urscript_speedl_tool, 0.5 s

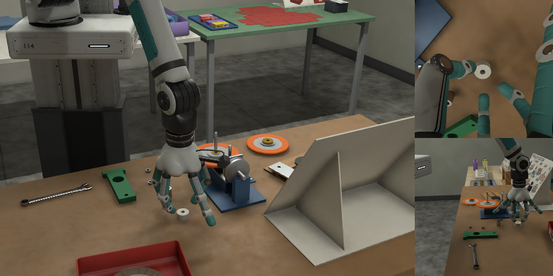R -56 619 922, 0 100 0, -95 0 -32, 46, tips 0 -31 147, 109 -35 133, 18 25 147, -18 25 147, -111 -36 131. Camera 664, 0 45 89, 100 -1 0

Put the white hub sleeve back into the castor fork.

speedl(in_tool([0.000, -0.009, 0.031, 0.00, 0.00, 0.00]), a=5)
rq_move(189)
set_thumb([0.000, 0.003, 0.000])
set_index([0.000, 0.000, 0.000])
set_middle([-0.004, -0.004, -0.001])
set_ring([0.003, -0.004, -0.001])
set_little([0.002, 0.000, 0.001])
